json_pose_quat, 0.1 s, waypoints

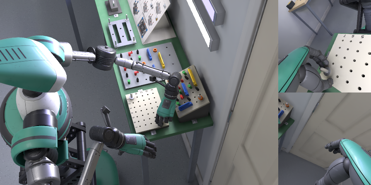R 351 -225 341, 0 0 -100, 100 0 0, 96, tips 15 -12 123, 21 106 124, 4 106 125, -13 107 122, -28 104 102. L 497 62 28, -1 0 -100, 54 84 0, 35, tips 15 -22 124, 24 -72 126, 6 -71 125, -10 -41 64, -22 -40 57. Base. Camera 336 -831 1652, 4 55 -84, 99 -14 -4
{"right": {"position": [0.351, -0.225, 0.341], "rotation": [0.000, -0.707, -0.707, -0.001], "gripper": 0.096, "thumb": [0.015, -0.012, 0.123], "index": [0.021, 0.106, 0.124], "middle": [0.004, 0.106, 0.125], "ring": [-0.013, 0.107, 0.122], "little": [-0.028, 0.104, 0.102]}, "left": {"position": [0.497, 0.062, 0.028], "rotation": [0.003, -0.280, -0.960, 0.002], "gripper": 0.035, "thumb": [0.015, -0.022, 0.124], "index": [0.024, -0.072, 0.126], "middle": [0.006, -0.071, 0.125], "ring": [-0.010, -0.041, 0.064], "little": [-0.022, -0.040, 0.057]}, "base": [0.000, 0.000, 0.000]}

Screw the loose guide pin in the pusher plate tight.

{"right": {"position": [0.350, -0.224, 0.340], "rotation": [0.000, -0.707, -0.707, 0.000]}, "left": {"position": [0.496, 0.063, 0.029], "rotation": [0.002, -0.133, -0.991, 0.004], "ring": [-0.010, -0.040, 0.064]}}
